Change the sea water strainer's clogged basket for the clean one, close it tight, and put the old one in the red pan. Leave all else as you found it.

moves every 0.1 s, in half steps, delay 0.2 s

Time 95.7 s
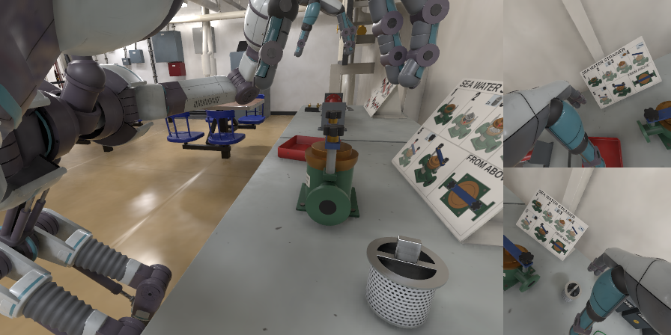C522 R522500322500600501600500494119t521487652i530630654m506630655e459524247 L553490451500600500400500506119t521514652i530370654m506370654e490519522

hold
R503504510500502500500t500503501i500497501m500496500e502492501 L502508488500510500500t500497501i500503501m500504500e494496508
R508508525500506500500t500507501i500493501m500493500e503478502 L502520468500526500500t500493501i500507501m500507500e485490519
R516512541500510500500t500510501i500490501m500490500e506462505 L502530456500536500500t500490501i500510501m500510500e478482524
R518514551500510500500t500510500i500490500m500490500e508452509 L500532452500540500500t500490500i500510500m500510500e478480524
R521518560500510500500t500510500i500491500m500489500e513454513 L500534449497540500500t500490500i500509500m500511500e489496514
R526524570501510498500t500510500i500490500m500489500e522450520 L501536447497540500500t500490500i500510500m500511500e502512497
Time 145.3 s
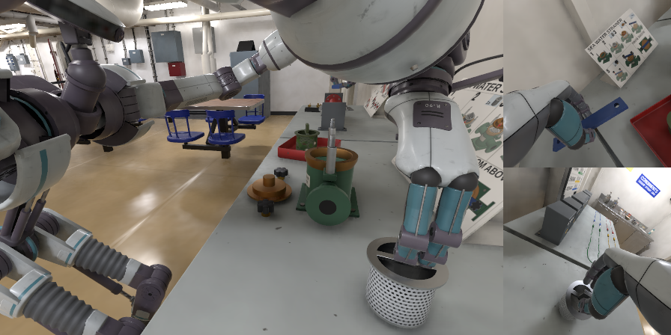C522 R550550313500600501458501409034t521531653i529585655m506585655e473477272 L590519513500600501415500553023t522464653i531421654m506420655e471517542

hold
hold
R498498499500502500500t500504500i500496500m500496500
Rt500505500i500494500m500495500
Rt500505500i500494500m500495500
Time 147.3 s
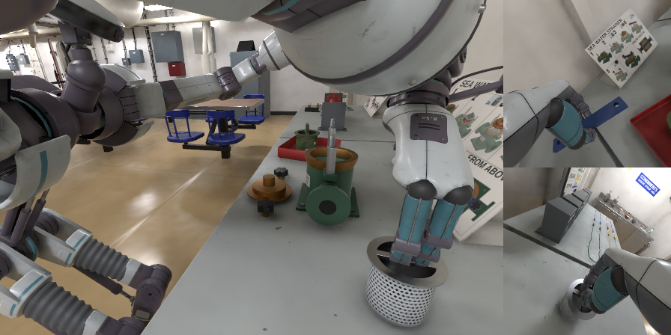C522 R550552313501600500457501410005t521543653i529568655m505570654e473478272 L589519514500600501415500553022t523464653i530421654m506421655e471517542

R498496499
R498494499
R497488500
R497480500
R499474502
R499468502
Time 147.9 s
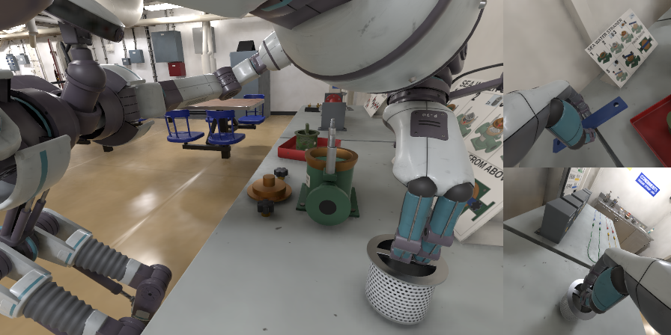C522 R550550313501600500457501410005t521543653i529568655m505570654e473477272 L590519513500600501415500553022t523464653i530421654m506421655e471517542

R500464500
R500460500e493480505
R498460499e491474508
R497460500e490470510
R497468500e493476509
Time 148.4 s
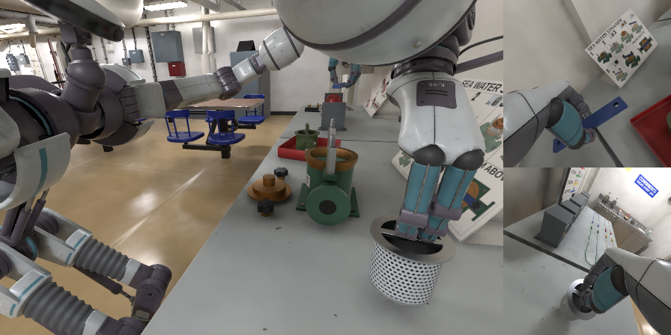C522 R550541314501600501457501410005t521543653i529568655m505570654e471473273 L590519513500600501415500553022t523464653i530421654m506421655e470517542

hold
hold
hold
hold
R504488521500484500500
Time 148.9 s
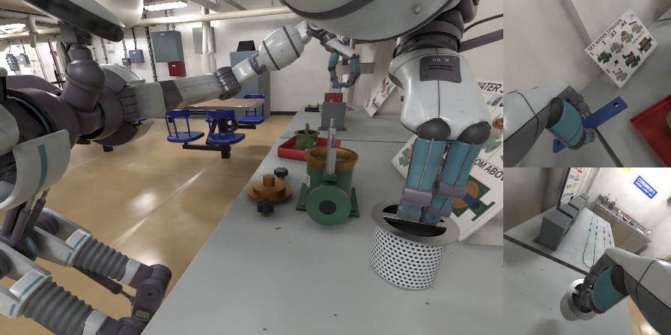C522 R550537314500600500457501410005t521543653i529568655m505570654e470470275 L590519513500600501415500553022t523464653i530421654m506421655e471517542

R509476543500468500500
R513468561498460499500
R513468567498460499500
R515468568501460498500e506476531 Lt501480494
R516470567501460498500e505476529
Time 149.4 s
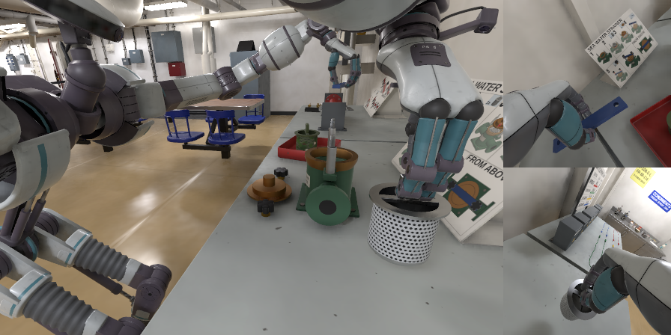C522 R552532325500600500481500402005t521543653i529568655m505570654e472466279 L589519514500600501415500553022t523464653i530421654m506421655e471517542

R516468567501460498500e506480528
R516470567500460500500e509484527
R516470567500460500500e507484526
R518470568501460498500e506486525
R517472565501462498500e505488522
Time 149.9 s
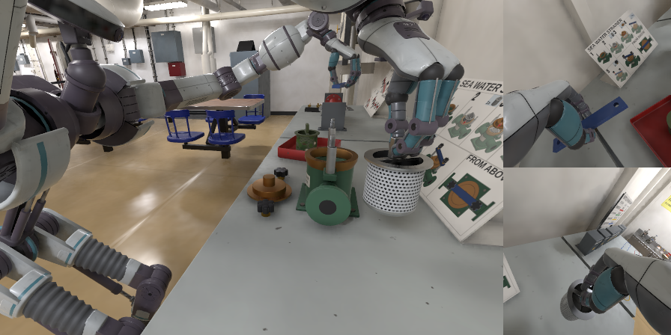C522 R557525343500600500517500402005t521543653i529568655m505570654e474461287 L589519514500600501415500553022t522464653i530421654m506421655e471517542

R516474567501462498500e505488522
R516474567503460500500e505490522
R516476569503460500500e507494521
R516480569501460498500e510496523
R513484570501460498500e511500519
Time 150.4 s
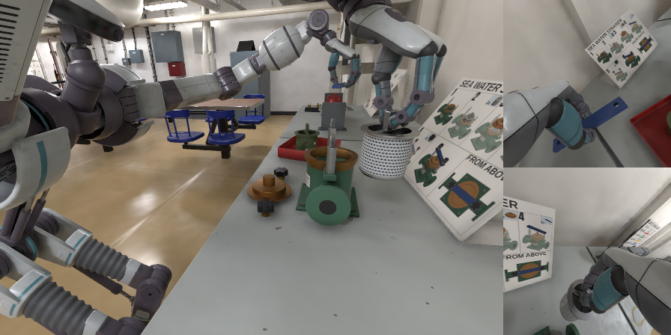C522 R562519360499600500551501414005t521543653i529568655m505570654e476459294 L589519514500600501415500553022t522464653i530421654m506421655e471517542

R502488568501460498500e519522505
R489492565501462498500t501514496m501497499e517528495
R471496559503462500500
R455496553503460500500e502520478
R442496551503460500500e505530471
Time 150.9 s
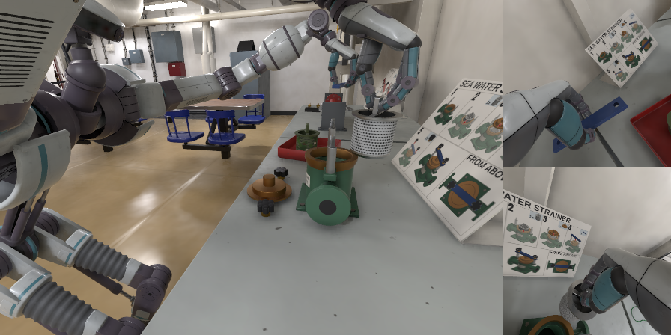C522 R561516378500600500578500437005t521543653i529568655m506570654e480462297 L590519514500600501415500553022t522464653i530421654m506421655e471517542

R441500548503460500500e503526474
R447510544502462501500e505528478
R454520538502464501500e515546478
R470532525502476501500e518548484
R488542508
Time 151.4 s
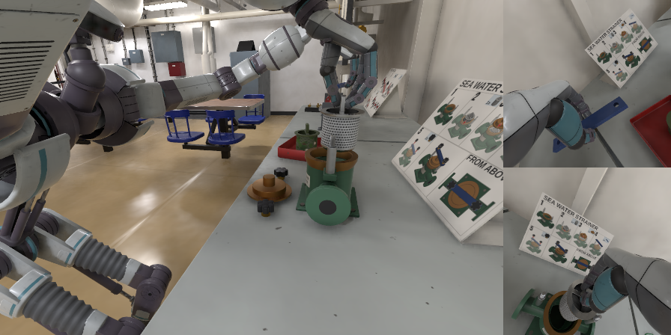C522 R547518391500600500595500468005t521543653i529568655m506570655e481470290 L589519514500600501415500553022t522464653i530421654m506421655e471517542

R497548500
R500552500
R501558498
R501564498
R500564497
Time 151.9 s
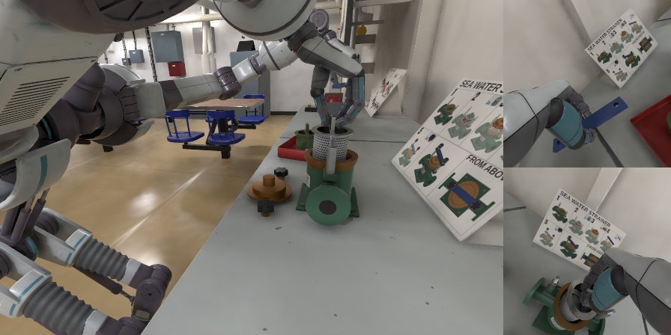C522 R546531392500600501596501472005t521543653i529568655m506570654e485478289 L589519514500600501415500553022t522464653i530421654m506421655e470517542

R500558497
R498548499e506516499
R497534500
R497520500
R498514499
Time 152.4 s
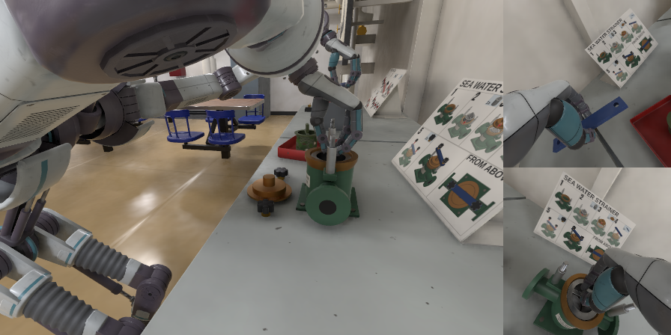C522 R546545392500600501596501472005t521543653i529568655m506570655e487484288 L590519513500600501415500553022t522464653i530421654m506421655e471517542

hold
R500502500
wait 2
R500500500t502511497i500493498 L496498486500496500500
R500498500t501504499i500498499m500499499 L490498471500494500500
Rt500499500i500501500m500501500 L484498459500494500500
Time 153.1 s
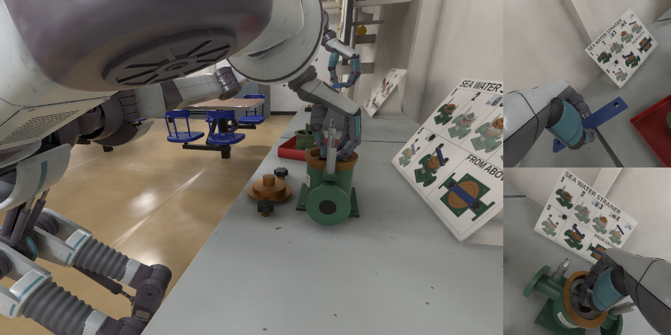C522 R546547392500600501596501472006t521543653i529568655m506570654e487485288 L589519513500600500414500552022t522464653i530421654m506421655e470517542

L482496455500494500500
Rt500499500i500501500m500501500 L478498447500494500500
R498496499m500501500 L475498439499494502500e489502507
R498480499t500497500i500503500m500503500 L472498429499494502500e493496505
R494460501t500499500i500501500m500502500 L472496423500494500500
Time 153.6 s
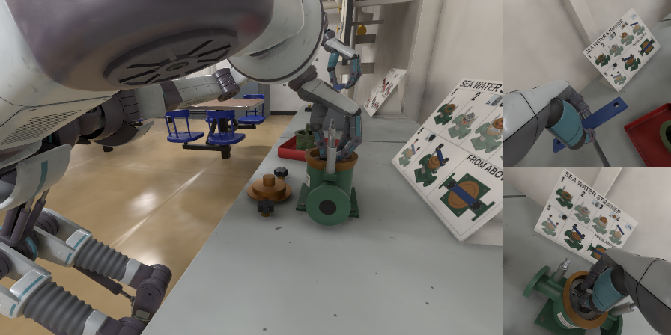C522 R546547392500600501596501472009t521541653i529570655m506572654e487485288 L585520502500600501412500547022t522464653i530421654m506421655e468518544

R479452504500494500500t500496500i500505500m500505500 L471498421500494500500
R459456506500488500500t501494500i500509500m500507500 L471496421500494500500
R433472513500484500500t501491500i500512500m500510500 L473498422500494500500
R411488521500480500500t501489500i500512500m500511500 L472498423497494500500e508496493
R400500525500478500500t500489500i500512500m500511500 L475500426497494500500e508496493
